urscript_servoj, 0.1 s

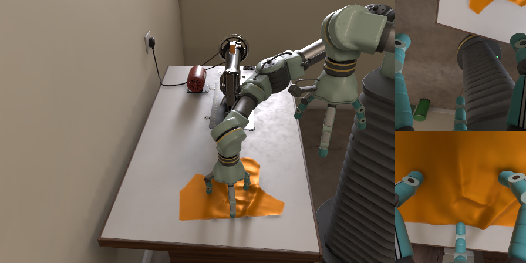R joints 73 22 -80 47 -134 99 58, 643 -240 15, 0 0 -100, -44 90 0, 116, tips 0 -65 147, 57 33 147, -57 34 147. L joints 112 3 -94 69 -108 117 -63, 524 -33 325, 0 0 -100, 0 -100 0, 142, tips 0 82 147, 71 -41 147, -71 -41 147. Torso joints 330. Camera 1141 318 829, -46 -65 -60, -79 62 -6
servoj([1.2802, 0.3863, -1.3904, 0.8233, -2.3470, 1.7250, 1.0125]) # right
rq_move(47) # right
set_thumb([0.000, -0.065, 0.147]) # right
set_index([0.057, 0.033, 0.147]) # right
set_middle([-0.057, 0.034, 0.147]) # right
servoj([1.9507, 0.0605, -1.6413, 1.2124, -1.8850, 2.0394, -1.0969]) # left
rq_move(0) # left
set_thumb([0.000, 0.082, 0.147]) # left
set_index([0.071, -0.041, 0.147]) # left
set_middle([-0.071, -0.041, 0.147]) # left
set_torso([0.330])

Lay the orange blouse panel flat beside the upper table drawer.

servoj([1.2837, 0.3905, -1.3927, 0.8324, -2.3486, 1.7300, 1.0156]) # right
rq_move(0) # right
set_thumb([0.000, -0.080, 0.147]) # right
set_index([0.077, 0.045, 0.144]) # right
set_middle([-0.078, 0.046, 0.143]) # right
servoj([1.9511, 0.0610, -1.6408, 1.2142, -1.8850, 2.0394, -1.0955]) # left
